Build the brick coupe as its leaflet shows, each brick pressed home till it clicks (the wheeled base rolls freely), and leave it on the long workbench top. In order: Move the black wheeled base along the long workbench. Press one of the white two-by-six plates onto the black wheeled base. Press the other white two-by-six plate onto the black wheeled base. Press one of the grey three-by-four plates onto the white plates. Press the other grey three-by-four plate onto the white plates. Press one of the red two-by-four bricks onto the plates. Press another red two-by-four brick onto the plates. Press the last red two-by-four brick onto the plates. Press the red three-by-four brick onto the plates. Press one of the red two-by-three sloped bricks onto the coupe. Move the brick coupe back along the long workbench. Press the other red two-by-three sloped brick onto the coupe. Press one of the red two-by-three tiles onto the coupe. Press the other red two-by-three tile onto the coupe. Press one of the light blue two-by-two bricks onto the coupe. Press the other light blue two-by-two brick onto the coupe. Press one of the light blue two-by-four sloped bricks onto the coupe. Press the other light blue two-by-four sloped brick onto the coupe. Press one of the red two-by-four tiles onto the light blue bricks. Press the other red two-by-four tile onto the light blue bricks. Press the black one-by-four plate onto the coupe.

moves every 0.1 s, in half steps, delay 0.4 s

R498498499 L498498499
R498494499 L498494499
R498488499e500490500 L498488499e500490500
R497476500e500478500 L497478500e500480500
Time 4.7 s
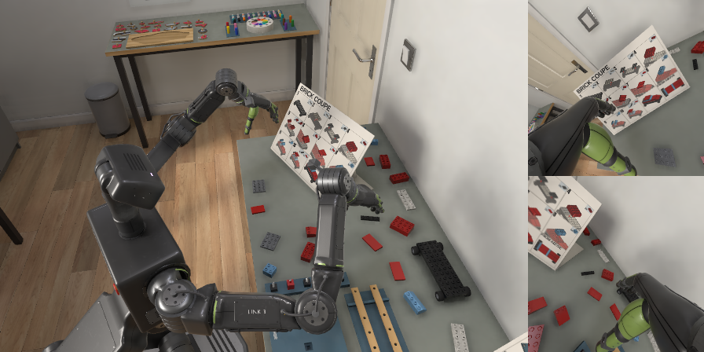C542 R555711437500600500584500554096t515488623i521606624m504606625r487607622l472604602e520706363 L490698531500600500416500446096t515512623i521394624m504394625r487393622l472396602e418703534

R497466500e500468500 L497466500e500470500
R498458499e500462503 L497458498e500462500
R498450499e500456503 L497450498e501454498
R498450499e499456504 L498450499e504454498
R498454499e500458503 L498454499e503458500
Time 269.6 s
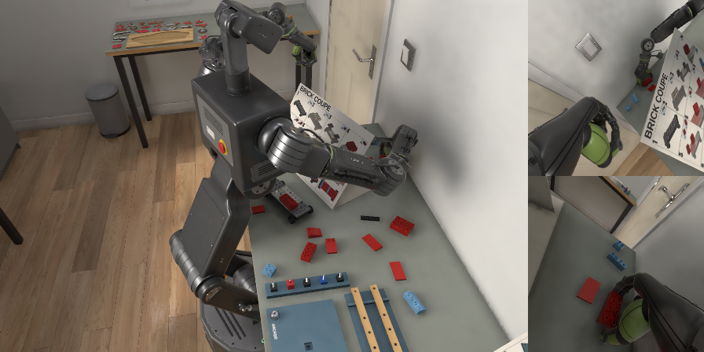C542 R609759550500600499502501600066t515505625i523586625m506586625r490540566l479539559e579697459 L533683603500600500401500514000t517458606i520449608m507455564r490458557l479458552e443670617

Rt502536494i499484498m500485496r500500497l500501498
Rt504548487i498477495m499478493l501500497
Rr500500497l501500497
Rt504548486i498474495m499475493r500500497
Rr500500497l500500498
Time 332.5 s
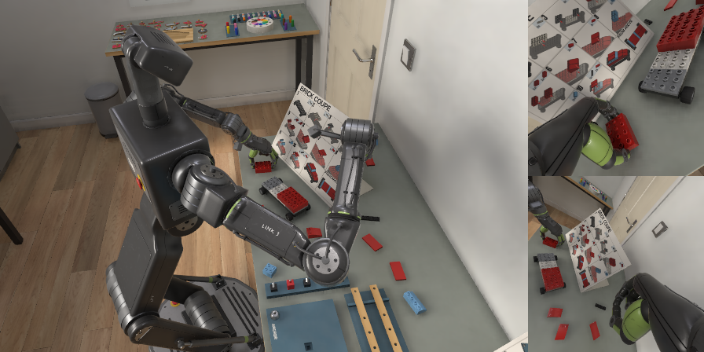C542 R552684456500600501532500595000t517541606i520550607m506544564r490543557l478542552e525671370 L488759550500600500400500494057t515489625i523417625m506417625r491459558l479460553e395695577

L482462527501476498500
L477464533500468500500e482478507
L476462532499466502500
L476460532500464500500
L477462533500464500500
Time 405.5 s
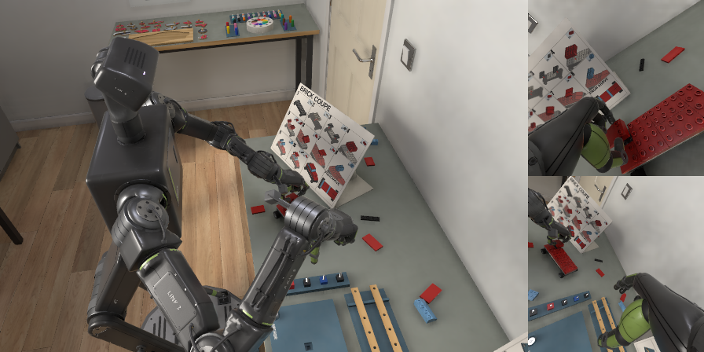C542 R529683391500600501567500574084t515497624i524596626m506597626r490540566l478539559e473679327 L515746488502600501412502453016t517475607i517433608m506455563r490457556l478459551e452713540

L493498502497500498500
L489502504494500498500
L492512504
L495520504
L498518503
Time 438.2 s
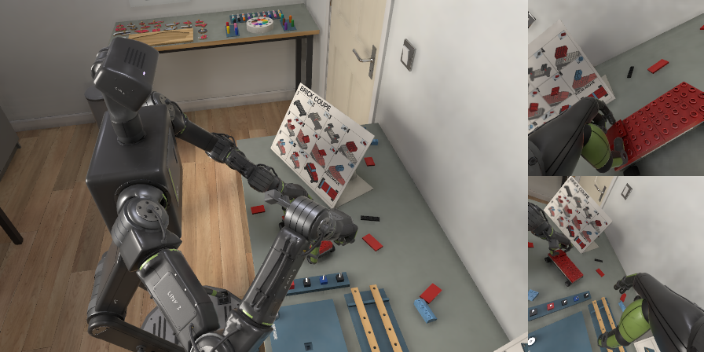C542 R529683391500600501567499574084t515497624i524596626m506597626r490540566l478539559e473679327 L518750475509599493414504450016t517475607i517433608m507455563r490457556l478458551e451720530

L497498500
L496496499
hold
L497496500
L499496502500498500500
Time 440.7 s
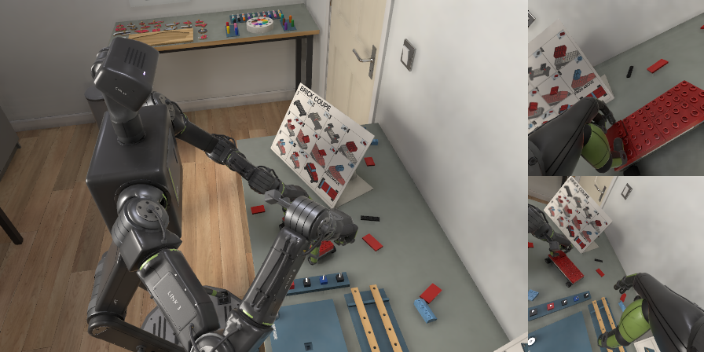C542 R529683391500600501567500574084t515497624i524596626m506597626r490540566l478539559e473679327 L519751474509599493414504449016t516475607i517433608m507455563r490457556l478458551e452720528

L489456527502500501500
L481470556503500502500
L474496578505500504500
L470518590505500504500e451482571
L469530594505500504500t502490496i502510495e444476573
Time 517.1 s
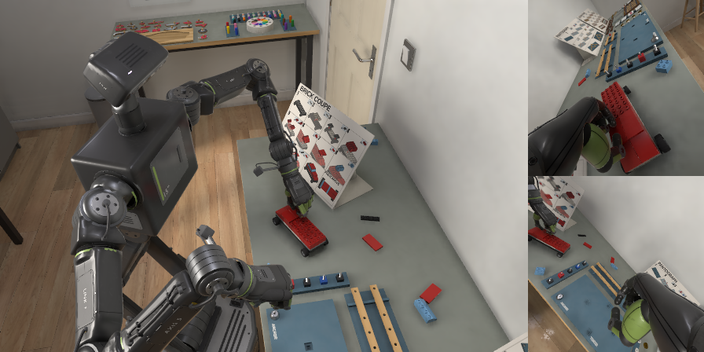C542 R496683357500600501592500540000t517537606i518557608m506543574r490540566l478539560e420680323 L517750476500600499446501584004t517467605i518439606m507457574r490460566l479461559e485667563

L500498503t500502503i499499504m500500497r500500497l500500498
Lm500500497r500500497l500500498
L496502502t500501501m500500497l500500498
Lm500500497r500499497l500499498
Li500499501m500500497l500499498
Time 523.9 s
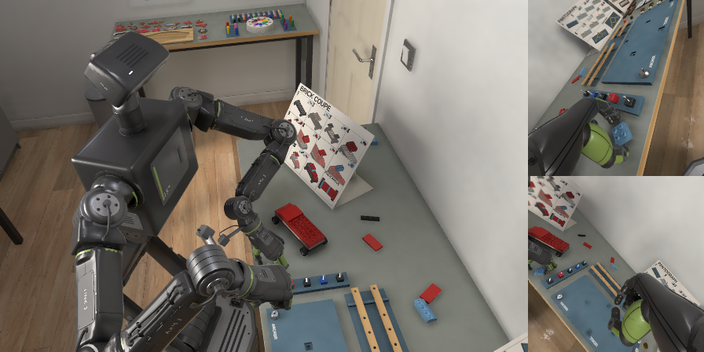C542 R496683357500600501592500540000t517537606i518557608m506543574r490540566l478539560e420680323 L493758428500600500416500554048t515485624i524421625m506422625r490460566l478461560e505694510

hold
Li500505500m500504500
Lt500496500i500504500m500504500
Li500504500m500504500
Lt500497500i500504500m500504500
Lt500496500i500504500m500504500
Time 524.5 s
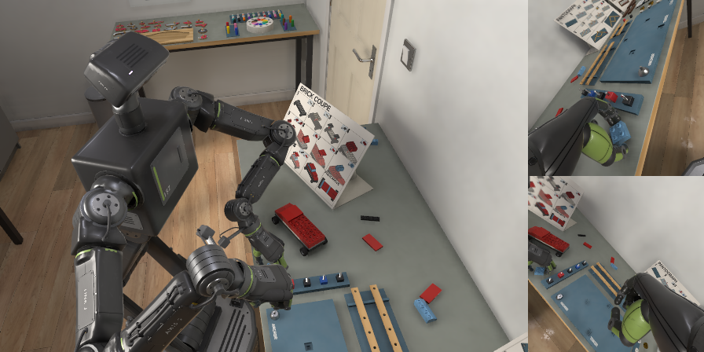C542 R496683357500600501592500540000t517537606i518557608m506543574r490540566l478539560e420680323 L493759428500600500416500554039t515480624i524426625m506425625r490460566l478461560e504695510

Li500504500m500504500
Lt500501500i500505500m500504500
Lt500492498i499503499m500503499r500500499
Lt502473492i498511497m500510496r500500497l501500498
Lt505458482i498518493m499517492
Lt505457480i498521492m499519491r500500497l501500497
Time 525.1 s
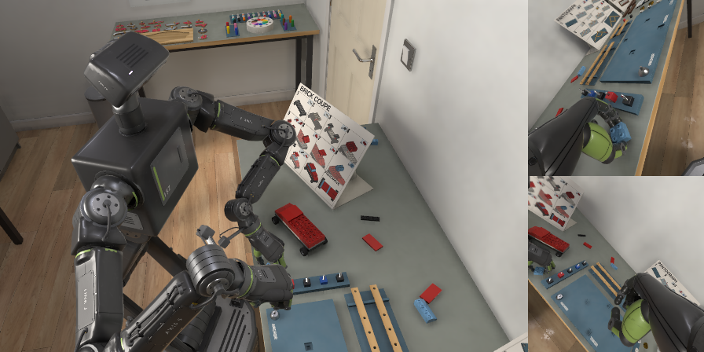C542 R496683357500600501592500540000t517537606i518557608m506543574r490540566l478539560e420680323 L493759428500600500416500554029t515476624i524432625m506432625r490460566l478461560e504695510

Lt505457479i497523491m499521490r500500497
Lr500500497l501500497
Lr500500497
Lr500500497l500500498
L500496503l500500498
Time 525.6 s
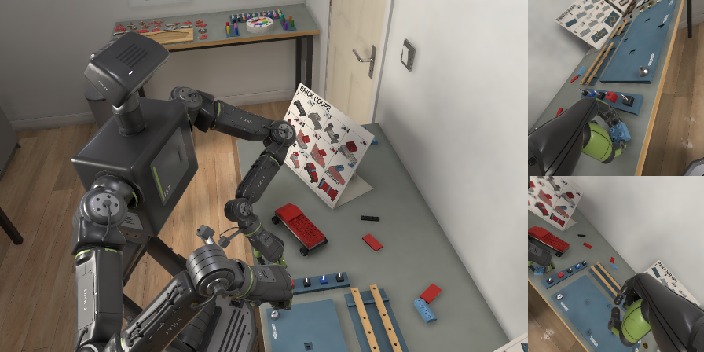C542 R496683357500600501592500540000t517537606i518557608m506543574r490540566l478539560e420680323 L493759428500600500416500554025t515473624i524433625m505433625r490460563l479461557e504695510

L500478503500502500500
L502454504500506500500r499499498l500499498
L509432512500510500500e520454517
L519420522500516500500e521438536
L533426540500520500500r500498499l500499499e513430565
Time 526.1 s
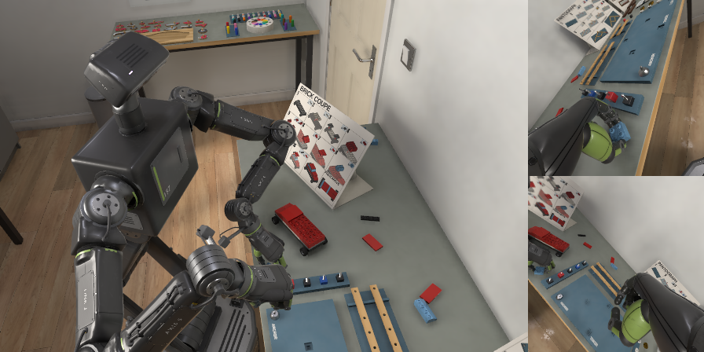C542 R496683357500600501592500540000t517537606i518557608m506543574r490540566l478539560e420680323 L493759428500600500416500554025t515473624i522433625m504433625r491460559l479461553e504695510

L549440557500520500500e500430590
L562462567498520499500e484438604
L571480572498520499500
L570492576500520500500
L568498576500520500500
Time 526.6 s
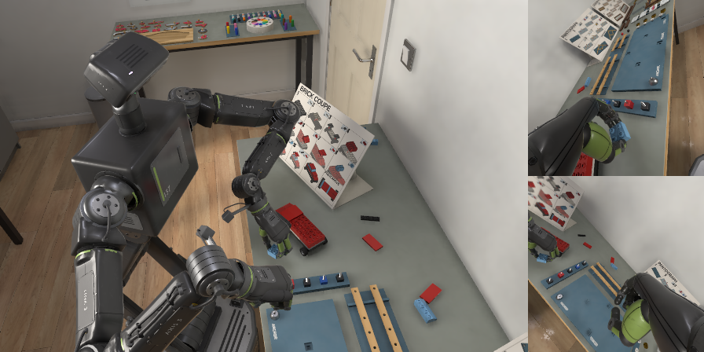C542 R496683357500600501592500540000t517537606i518557608m506543574r490540566l478539560e420680323 L499741435500600500424500565025t515473624i522433625m504433625r490458556l478459551e508682519

L564504571500520500500
L557510563500518500500
L539520542498512499500t504458480r500499499l500499500e485484524
L520526520498506499500
L505516506
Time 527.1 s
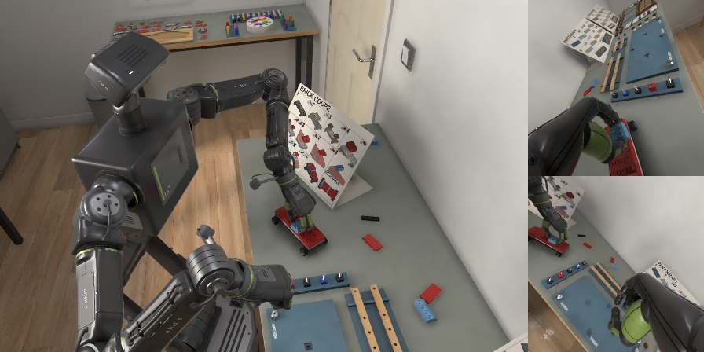C542 R496683357500600501592500540000t517537606i518557608m506543574r490540566l478539560e420680323 L518737454501600500438501578025t515473624i522433625m504433625r490458556l478459551e500668546

L499504502
hold
hold
hold
hold
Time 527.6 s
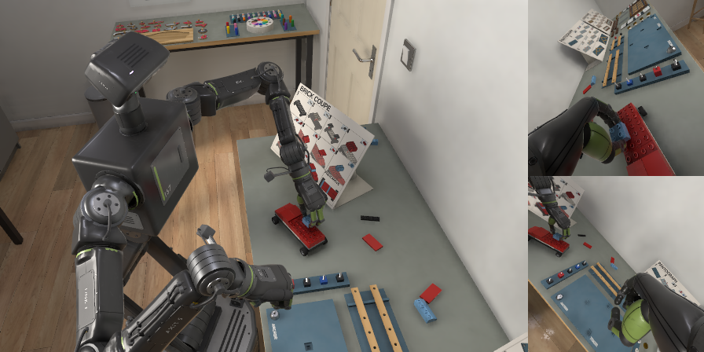C542 R496683357500600500592500540000t517537606i518557608m506543574r490540566l478539560e420680323 L526742462501600499444501583025t514473624i522433625m504433625r490457556l478458551e496665552

hold
L498498499
hold
hold
L497498500
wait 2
L497502500500502500500
L496506499
hold
L499500502
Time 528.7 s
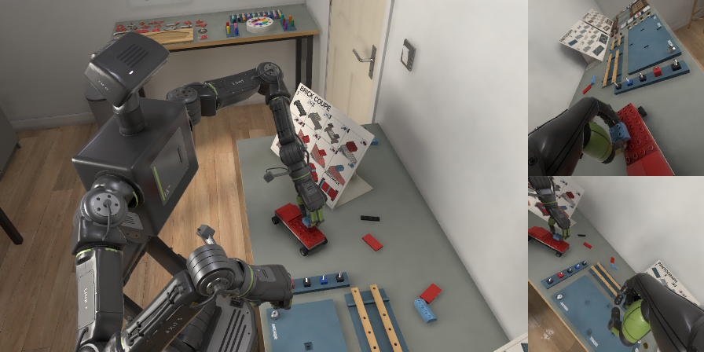C542 R496683357500600500592500540000t517537606i518557608m506543574r490540566l478539560e420680323 L526742462501600499444501583025t514473624i522433625m504433625r490457556l478458551e496665552

hold
Lt503458480
hold
hold
hold
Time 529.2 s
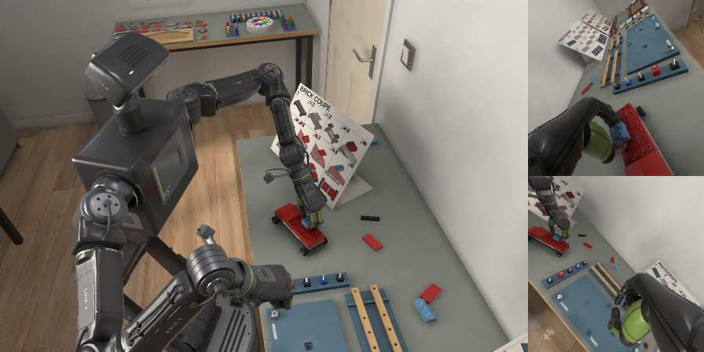C542 R496683357500600500592500540000t517537606i518557608m506543574r490540566l478539560e420680323 L525743462501600499445501583025t514473624i522433625m504433625r490457556l478458551e497666551

L499498504
L499500504500502500500
L499502502
L499506502
L499508502
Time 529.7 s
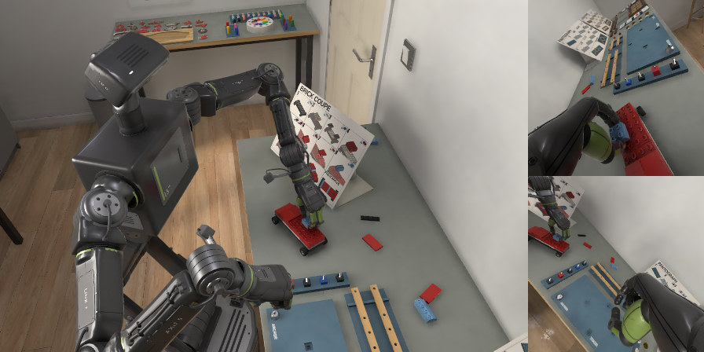C542 R496683357500600500592500540000t517537606i518557608m506543574r490540566l478539560e420680323 L526743462501600499445501583025t513473624i522433625m504433625r490457556l478458551e496666551

L497508500
L497514500
L497518500
L496522502
L494528505t508458479m501521491
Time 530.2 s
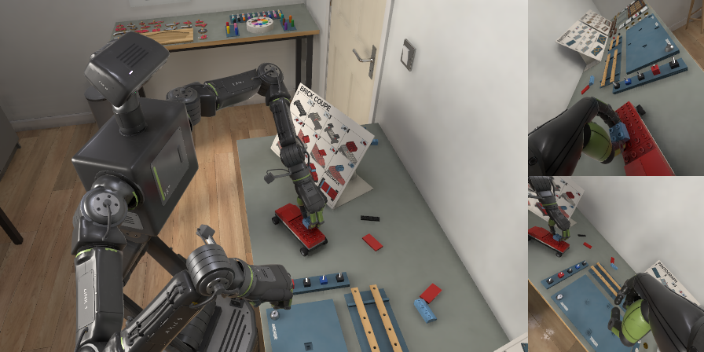C542 R496683357500600500592500540000t517537606i518557608m506543574r490540566l478539560e420680323 L526744462501600499446501584025t513473624i522433625m504433625r490457556l478458551e496666552

L499498502500500500500
hold
L500502500
hold
hold
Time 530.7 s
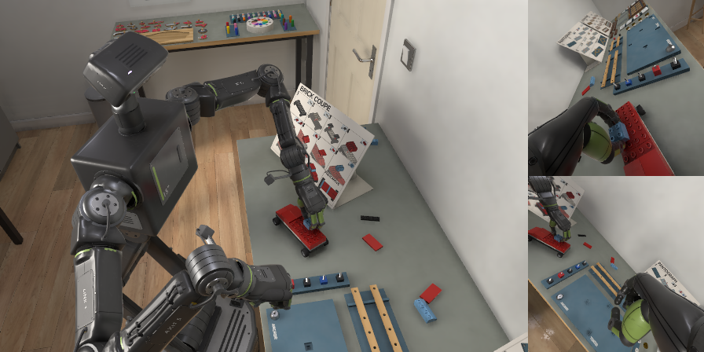C542 R496683357500600501592500540000t517537606i518557608m506543574r490540566l478539560e420680323 L526744461502600498446502584025t512473624i522434625m505433625r490457556l478458551e497667551

hold
L498496503
L498494503
L497494500
hold
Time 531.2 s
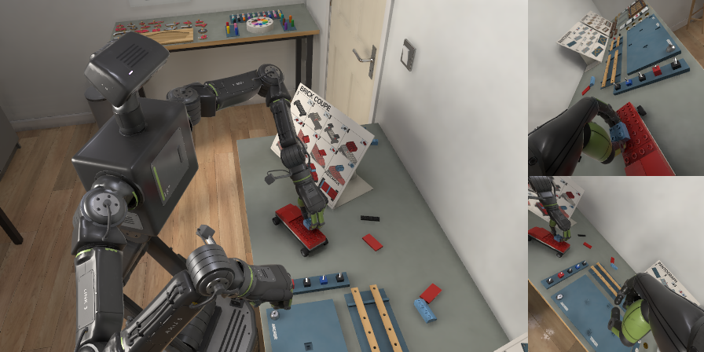C542 R496683357500600500592500540000t517537606i518557608m506543574r490540566l478539560e420680323 L527744461502600498446502584025t514473624i523434625m506433625r490457556l478458551e497667551

hold
hold
hold
L499498502500498500500
L498498503500492500500
L495498504500490500500
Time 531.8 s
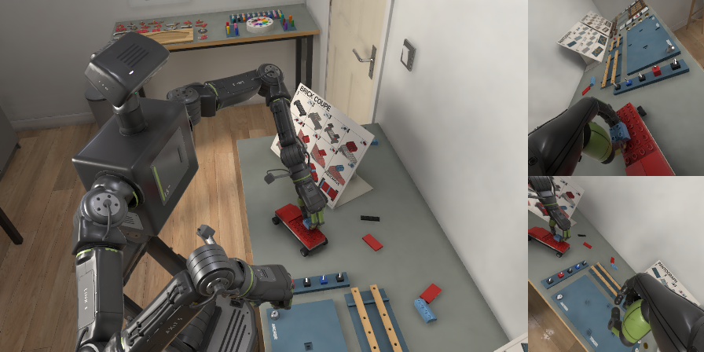C542 R496683357500600500592500540000t517537606i518557608m506543574r490540566l478539560e420680323 L526743461502600498446502584025t514473624i523434625m506433625r490457556l478458551e497666551

L496502502
L499504502
L499508502
L499510502
L499512502
L498516503
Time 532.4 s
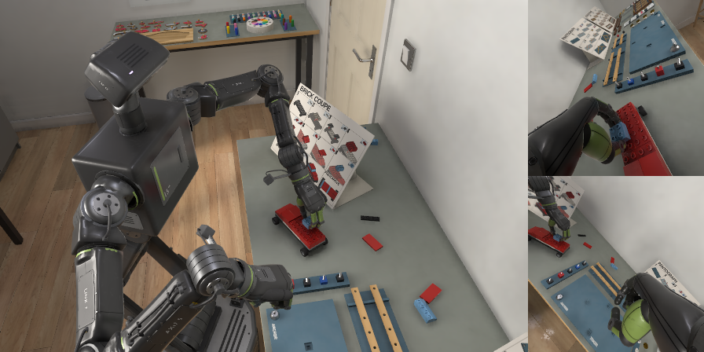C542 R496683357500600500592500540000t517537606i518557608m506543574r490540566l478539560e420680323 L526744461501600498442502581025t514473624i523434625m506433625r490457556l478458551e496668552

L498520503
L498520503
L496526505
L495530506
L499498504500500500500
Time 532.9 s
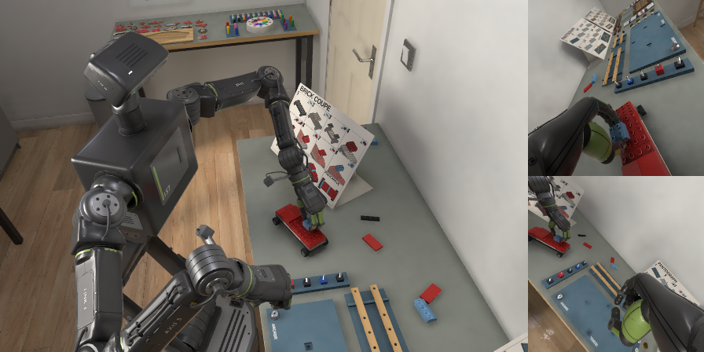C542 R496683357500600501592500540000t517537606i518557608m506543574r490540566l478539560e420680323 L526745461502600498442503581025t514473624i523433625m506433625r490457556l478458551e496669551

L499498504
hold
hold
L495500504
hold
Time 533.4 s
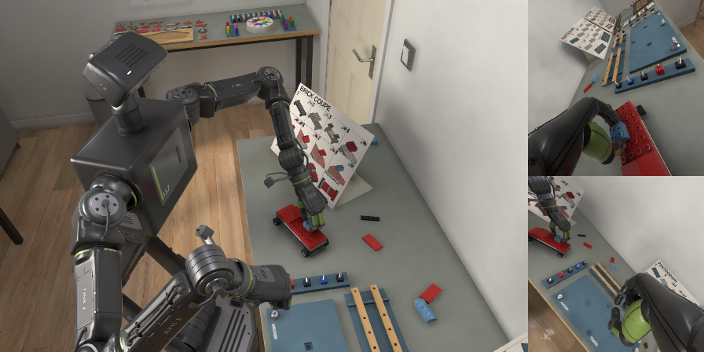C542 R496683357500600501592500540000t517537606i518557608m506543574r490540566l478539560e420680323 L526745461502600499442502581025t514473623i522433625m506433625r490457556l478458551e497669551

hold
hold
Lt505461484i498520493m499519492
Lt502481495i499509498m500509497
Lt500501500i500499500m501500500
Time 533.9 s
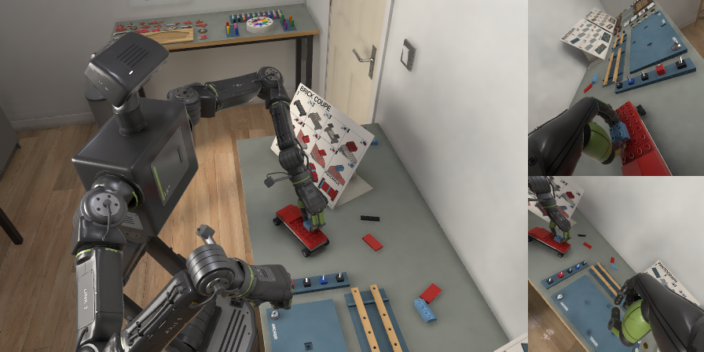C542 R496683357500600500592500540000t517537606i518557608m506543574r490540566l478539560e420680323 L527745461503600498442503581025t514473623i522433625m506433625r490457556l478458551e496669551

Lt500502500i500497500m501498500
L497500500t500504500i500496500m500496500
Lt501512500i500488500m500488500r500501502l500501501
Lt502513500i501491500r500502506l501502505
Lt502512500i501495500m500495500r500501505l500501504
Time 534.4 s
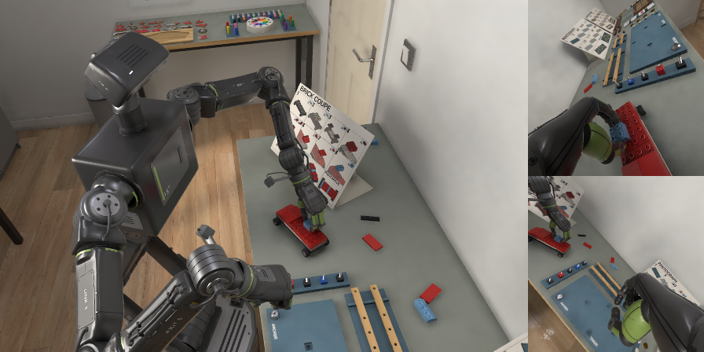C542 R496683357500600500592500540000t517537606i518557608m506543574r490540566l478539560e420680323 L527745461503600498442503581027t514474624i522432625m506432625r490457556l478458551e496669551

Lt502507500i501500500r500501503l501502504
L499498502t502503500r500502504l501502503
Lt503500501m500501500l501501503
L499484502t502498501
L500462503500498500500t502497501r500500502l500500501
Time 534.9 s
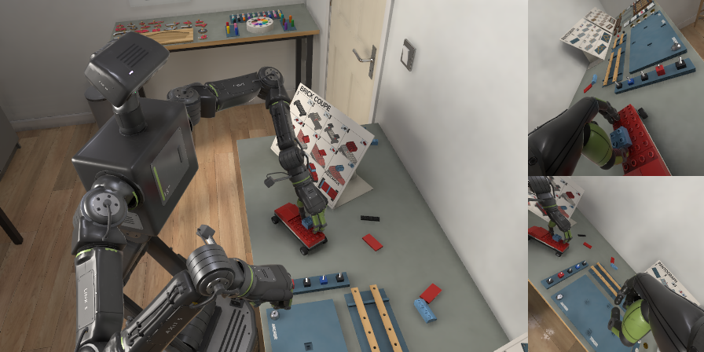C542 R496683357500600500592500540000t517537606i518557608m506543574r490540566l478539560e420680323 L527745460502600498442503581051t514487624i523421625m506420625r490459560l478460555e497669551

L508442513500490500500t499496500l500500501
L513428525500482500500r500499501l500500501
L519420537500476500500t499497500
L523418545502476501500e477460530
L526418552500476503500
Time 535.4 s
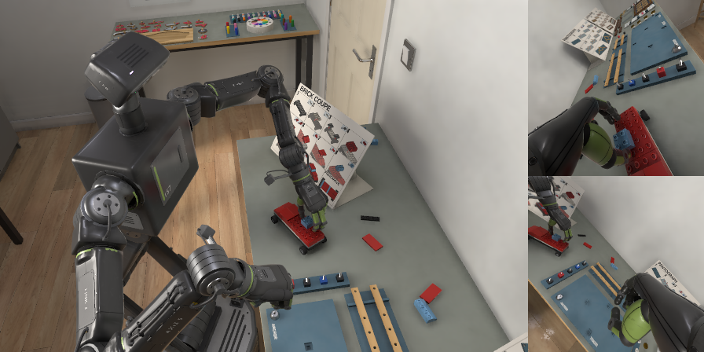C542 R496683357500600500592500540000t517537606i518557608m506543574r490540566l478539560e420680323 L527741461502600498441503581052t516488625i524422625m506421625r490461565l479461558e496667552

L526420555500474503500
L528420556502474501500
L528420556502476501500
L528422556502476501500
L527422558502474501500
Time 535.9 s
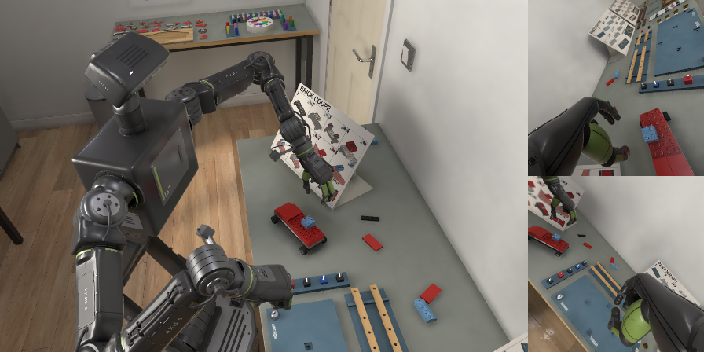C542 R496683357500600500592500540000t517537606i518557608m506543574r490540566l478539560e420680323 L533720471502600498426502567048t516485625i524422625m506422625r490460566l479461559e489658560

L527422558502474501500
L528424556502476501500
L528428556502476501500e491482506
L526436552500478500500e494480501
L522456544500482500500
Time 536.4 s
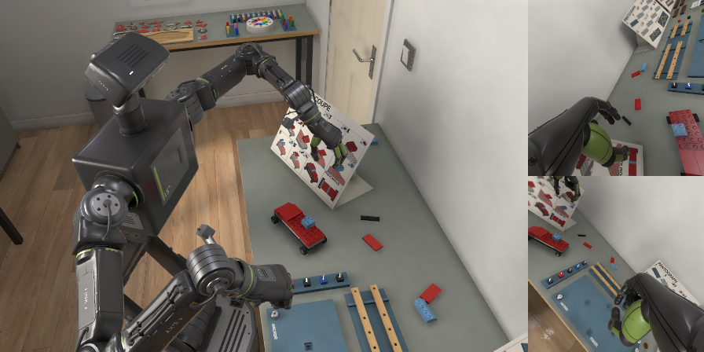C542 R496683357500600500592500540000t517537606i518557608m506543574r490540566l478539560e420680323 L541699487501600499412501547048t516484625i524422625m506422625r490460566l479461559e482653566

L518478536502486501500
L510492523502492501500
hold
L499498502
hold
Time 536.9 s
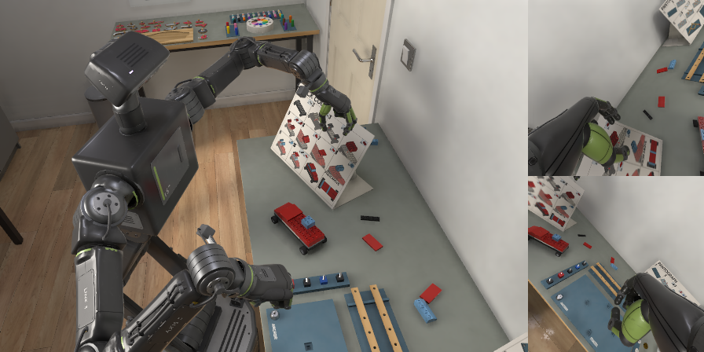C542 R496683357500600500592500540000t517537606i518557608m506543574r490540566l478539560e420680323 L548682501500600500404500527048t516484625i524422625m506422625r490460566l479461559e479649568

hold
B500504500
B501513500
B502524500
B503535500
B504544500
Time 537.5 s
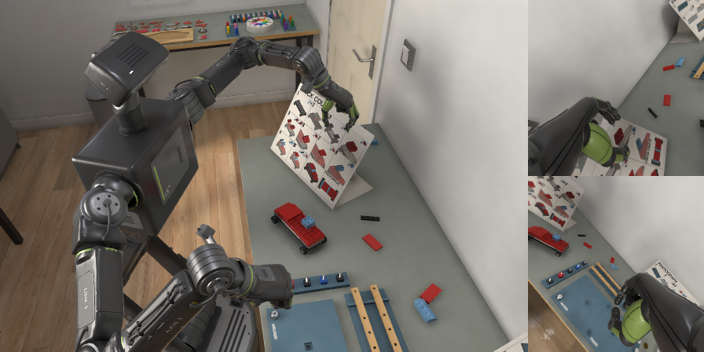C542 R496683357500600500592500540000t517537606i518557608m506543574r490540566l478539560e420680323 L550681504499600500403499524048t516484625i524422625m506422625r490460566l479461559e479649568

B504551500
B504555500
B505557500
B505555499
B504552499
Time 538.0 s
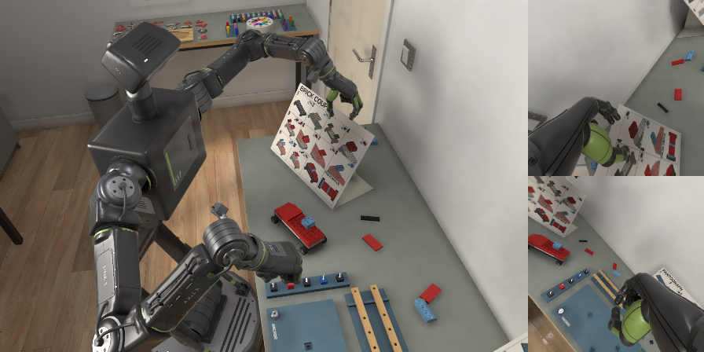C542 R503683374500600501592500540000t517537606i518557608m506543574r490540566l478539560e426680337 L556681521499600500403499524048t516484625i524422625m506422625r490460566l479461559e484649582

B503546500
B503538500
B503529500
B502518500
hold
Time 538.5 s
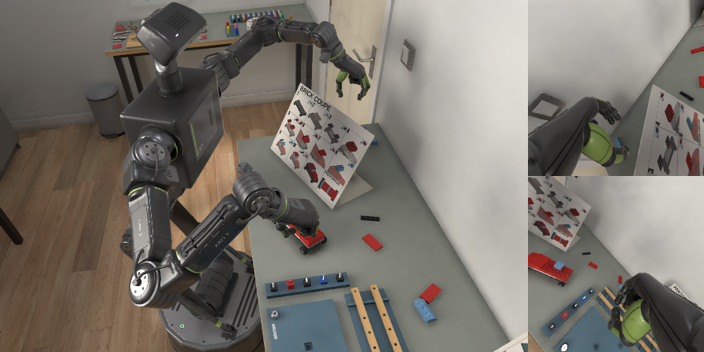C542 R513683402499600500592500540000t517537606i518557608m506543574r490540566l478539560e436680365 L567681549499600500403499524048t516484625i524422625m506422625r490460566l479461559e495649610

hold
hold
hold
hold
hold
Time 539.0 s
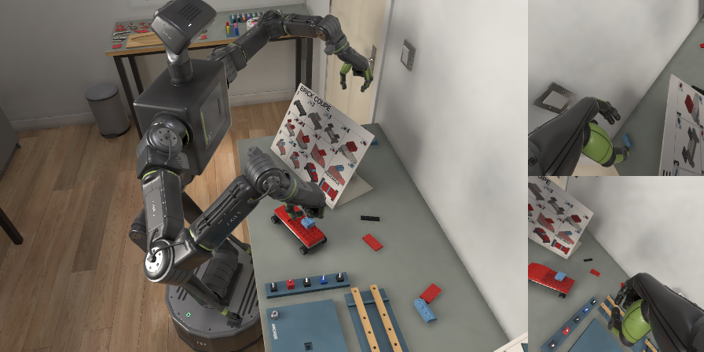C542 R518683412499600500592500540000t517537606i518557608m506543574r490540566l478539560e440680378 L571681559499600500403499524048t516484625i524422625m506422625r490460566l479461559e500649623

hold
hold
hold
L503502512
L514512528
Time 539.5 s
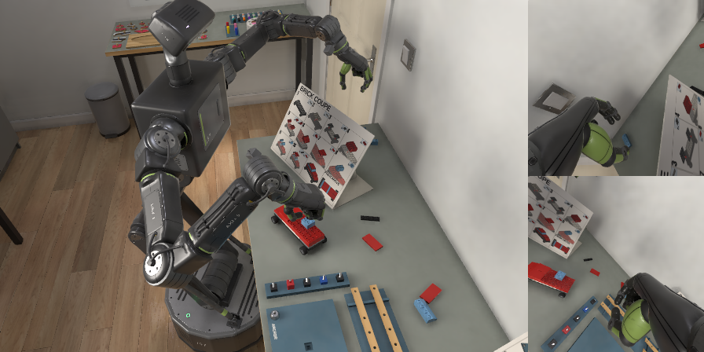C542 R517683412500600500592500540000t517537606i518557608m506543574r490540566l478539560e441680377 L571681559499600500403499524048t516484625i524422625m506422625r490460566l479461559e500649622

L523534543
L527558551
L526570555
L525576554
L525580554
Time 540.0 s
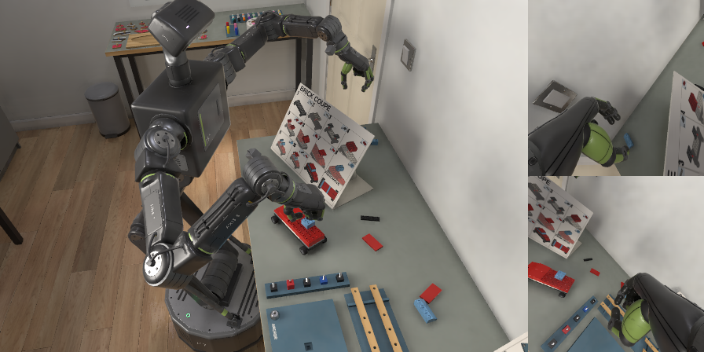C542 R517683411500600500592500540000t517537606i518557608m506543574r490540566l478539560e441680377 L573683563499600500403499524048t516484625i524422625m506422625r490460566l479461559e499650623

L525580549
L525578549
L525576549
L524578551
L523578550
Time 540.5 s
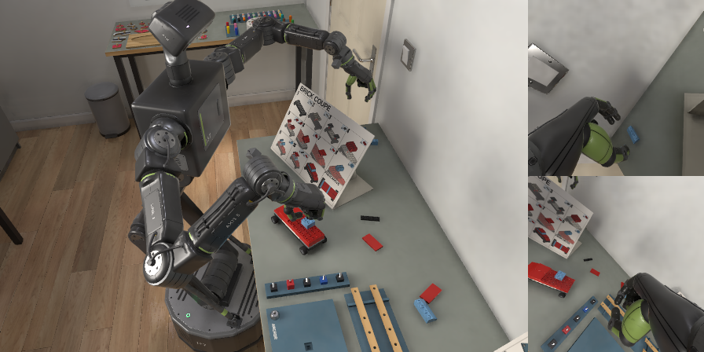C542 R517683412500600500592500540000t517537606i518557608m506543574r490540566l478539560e441680377 L581704578499600500403499524048t516484625i524422625m506422625r490460566l479461559e495656626

L523578550e520508490
L524576548
L527570548
L523568543
L513554525
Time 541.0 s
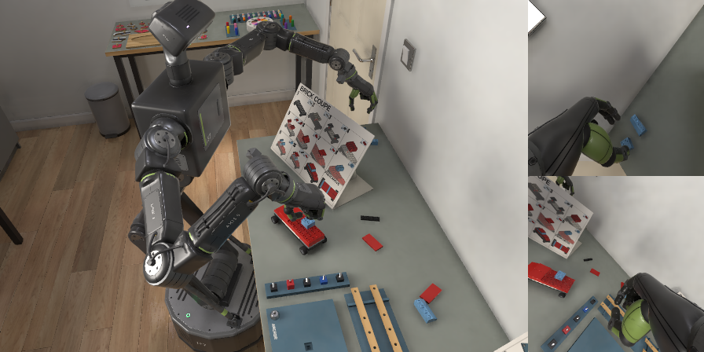C542 R517683412500600500592500540000t517537606i518557608m506543574r490540566l478539560e441680377 L589727591499600500403499524048t516484625i524422625m506422625r490460566l479461559e496660625

L504540511
L500520503
hold
hold
hold
